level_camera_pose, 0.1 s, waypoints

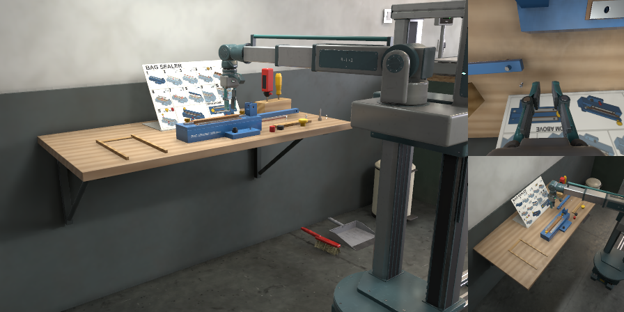R -21 324 1945, 0 100 0, -82 0 -57, 22. Base. Camera 1227, 0 27 96, 100 1 0
R495581736500600500418500443022 B500500500

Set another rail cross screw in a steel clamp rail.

R502586749500600500418500443022
